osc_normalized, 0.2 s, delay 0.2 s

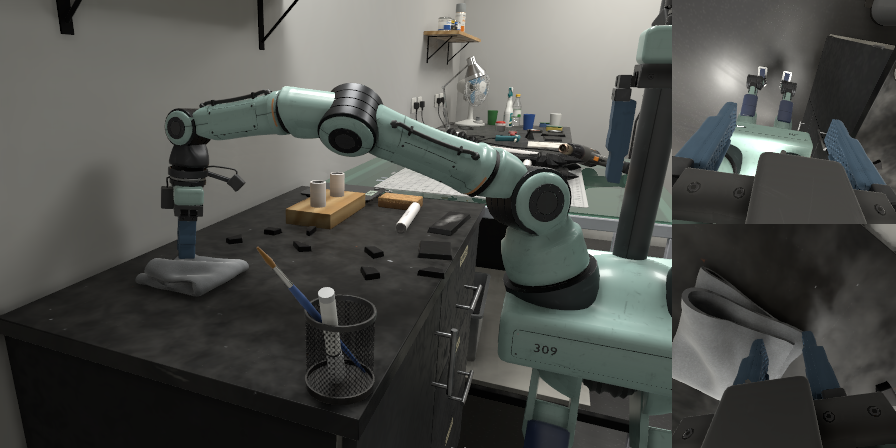R 118 -754 39, 7 -7 -99, -74 -67 0, 38. L 295 -37 271, 0 0 -100, 0 -100 0, 94. Camera 829 -145 355, -88 -38 -29, -39 92 1

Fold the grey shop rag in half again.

[0.016, 0.010, 0.001, 0.000, 0.000, 0.000, 1.00, 0.000, 0.000, 0.000, 0.000, 0.000, 0.000, -1.00]
